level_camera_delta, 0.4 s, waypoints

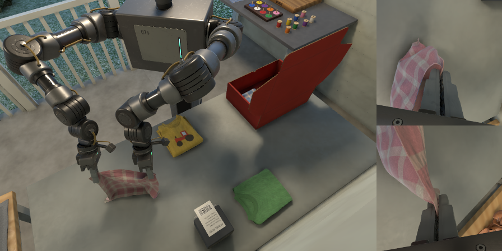R -389 783 314, 1 84 -54, 20 -53 -82, 2. L -185 807 335, 7 92 -38, 17 -38 -91, 2. Base. Camera 1777, -4 82 58, 100 5 0

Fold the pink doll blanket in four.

R501500500499500500499 L501499500500500500498 B500500500
